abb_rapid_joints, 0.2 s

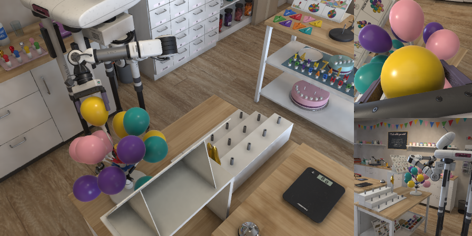R joints -2 116 68 127 98 98 110, 479 -385 1189, 59 -31 -75, -73 -60 -33, 106. Torso joints 687. Base. Camera 1327 -838 2004, -48 53 -70, 77 63 -5
MoveAbsJ [-1.9,115.9,68.3,127.3,97.8,98.2,109.9], vmax, fine, tool0;
g_MoveTo 106.1;
Set_torso [687.0];
Set_base [0.0,0.0,0.0];

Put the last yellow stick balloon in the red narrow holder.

MoveAbsJ [-2.1,115.7,68.7,127.5,98.2,97.9,109.9], vmax, fine, tool0;
g_MoveTo 100.5;
Set_base [0.0,0.1,0.0];
